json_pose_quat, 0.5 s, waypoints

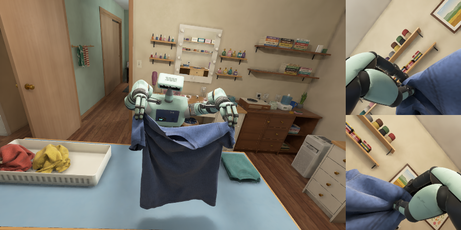R 831 -149 1283, 77 0 -64, 64 0 77, 0, tips 15 39 102, 18 50 106, 4 45 104. L 833 168 1280, 77 0 -64, -64 0 -77, 0, tips 15 -38 102, 18 -49 106, 3 -40 103. Base. Camera 1306 -98 1514, -91 11 -41, 7 99 11
{"right": {"position": [0.831, -0.149, 1.283], "rotation": [0.301, 0.639, 0.641, 0.300], "gripper": 0.000, "thumb": [0.015, 0.039, 0.102], "index": [0.018, 0.050, 0.106], "middle": [0.004, 0.045, 0.104]}, "left": {"position": [0.833, 0.168, 1.280], "rotation": [0.302, -0.639, 0.640, -0.301], "gripper": 0.000, "thumb": [0.015, -0.038, 0.102], "index": [0.018, -0.049, 0.106], "middle": [0.003, -0.040, 0.103]}, "base": [0.000, 0.000, 0.000]}

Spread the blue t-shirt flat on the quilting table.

{"right": {"position": [0.819, -0.149, 1.228], "rotation": [0.305, 0.638, 0.639, 0.304], "thumb": [0.019, 0.069, 0.081], "index": [0.016, 0.020, 0.090], "middle": [0.004, 0.034, 0.098]}, "left": {"position": [0.822, 0.168, 1.226], "rotation": [0.306, -0.638, 0.638, -0.304], "thumb": [0.019, -0.069, 0.081], "index": [0.016, -0.021, 0.089], "middle": [0.004, -0.032, 0.098]}}
